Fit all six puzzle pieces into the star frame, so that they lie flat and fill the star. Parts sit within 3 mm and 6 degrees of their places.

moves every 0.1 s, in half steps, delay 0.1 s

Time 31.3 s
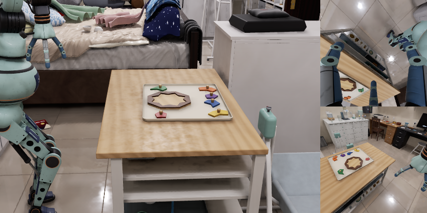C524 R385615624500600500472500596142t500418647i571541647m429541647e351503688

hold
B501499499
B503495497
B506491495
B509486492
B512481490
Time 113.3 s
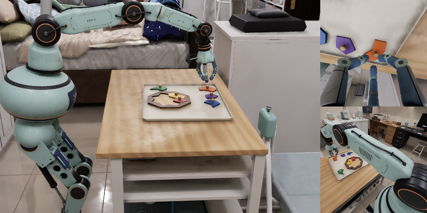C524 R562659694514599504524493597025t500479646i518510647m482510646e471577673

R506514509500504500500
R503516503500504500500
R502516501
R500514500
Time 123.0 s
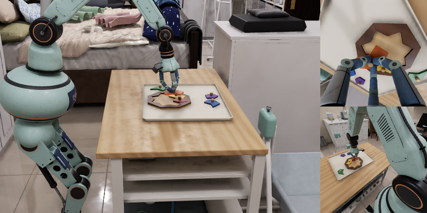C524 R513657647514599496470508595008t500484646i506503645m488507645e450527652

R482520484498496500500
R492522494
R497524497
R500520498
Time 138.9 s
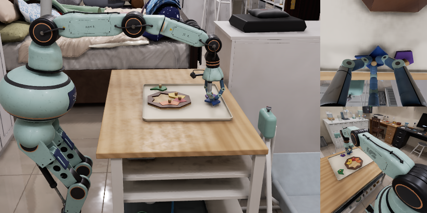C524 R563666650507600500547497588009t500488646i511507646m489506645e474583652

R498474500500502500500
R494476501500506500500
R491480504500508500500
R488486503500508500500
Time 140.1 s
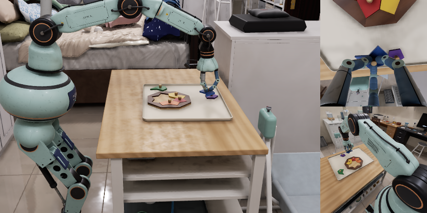C524 R555656652507600499560497580009t500488646i511507646m489506645e470561653

R477494506500512500500
R477494508500514500500
R475494508500516502500
R473494507500516502500
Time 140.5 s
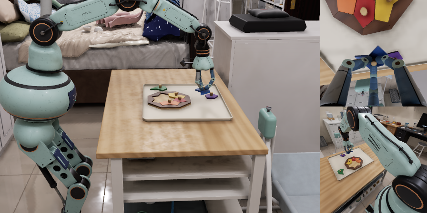C524 R550655653506600499568497573009t500488646i511507646m489506645e467555654

R473494507500518500500i487490491m511495494
R471494507500520500500
R469496510500520502500
R468498510500520502500
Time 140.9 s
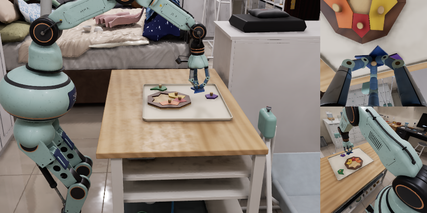C524 R544654655506600498578497563009t500488646i511507646m489506645e464548655

R468496510500522500500t500511494
R466496511500524502500
R464498511500526502500
R464498511500526502500
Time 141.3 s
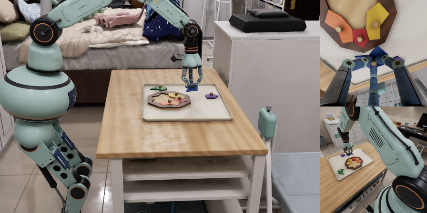C524 R537653657505600497587497549009t500488646i511507646m489507645e461542657

R464498511500526502500
R462500512500528500500
R462500512500528500500
R458500513500528502500
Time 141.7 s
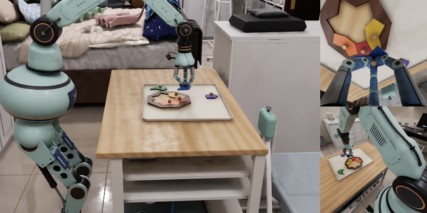C524 R529653660504600496595497530009t500488646i511507646m489507645e457536658

R458502513500528502500
R457504511500528502500
R455504511500528502500
R454506514500526502500
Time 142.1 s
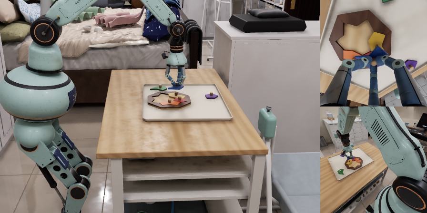C524 R519654662503600496600498509009t500488646i511507646m489507645e453532660

R454508514500524500500
R454512514500524500500
R458514513500522502500
R463516509500516502500
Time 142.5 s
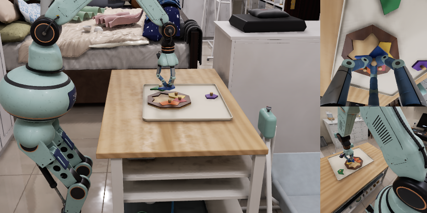C524 R509656665502600496600498490009t500488646i511507646m489507645e450528661

R473520507500512502500
R484524504500508500500
R495524503
R498522500
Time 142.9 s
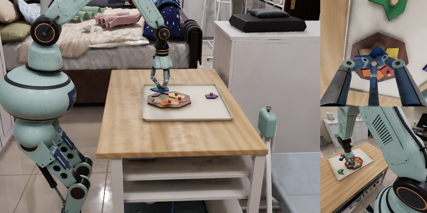C524 R504660667501600496598498483009t500488646i511507646m489507645e451529662

R500518500
R502514500
R500510500
hold
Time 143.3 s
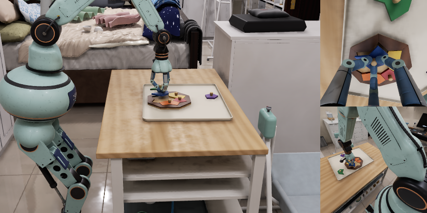C524 R505664667501600496598498483009t500488646i511507646m489507645e453531662

hold
R500500500
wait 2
R502502500502502500500
R502504500504504499500
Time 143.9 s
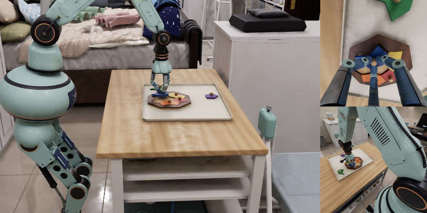C524 R504664667501600496598498483009t500488646i511507646m489507645e453532662

R500504500504502499500
R500504500
R500506500
R500506500
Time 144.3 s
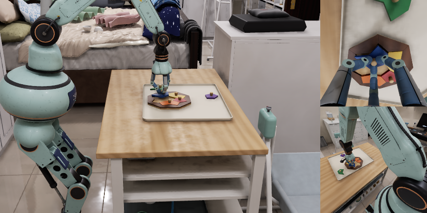C524 R505665667501600498598498481009t500488646i511507646m489507645e454532662

R500506500
R500506500
R499504502
R499504502
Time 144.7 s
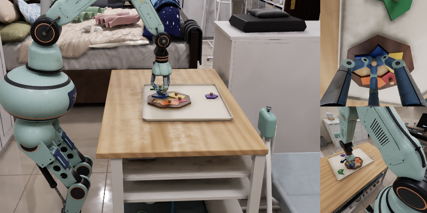C524 R505667667502600498598498481009t500488645i511507646m490507645e454533662

R499504502i486489490
R499502504
R499502504
hold
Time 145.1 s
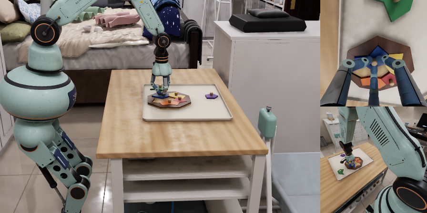C524 R505667668501600498598498481009t500488645i512507646m490507645e454533662

R500502502
hold
R500500500
hold
